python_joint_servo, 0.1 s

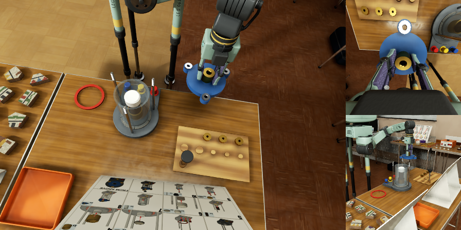R joints -104 104 66 119 66 103 159, 510 249 981, 0 0 -100, 0 -100 0, 35. Torso joints 613. Base. Camera 883 134 1457, -43 4 -90, -8 99 8
arm.servo_j([-1.817, 1.817, 1.156, 2.083, 1.146, 1.793, 2.772])
arm.gripper.move(0.035)
torso.move(0.613)
base.move(0.000, 0.000, 0.000)

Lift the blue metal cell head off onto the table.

arm.servo_j([-1.827, 1.768, 1.214, 2.135, 1.210, 1.756, 2.761])
arm.gripper.move(0.026)
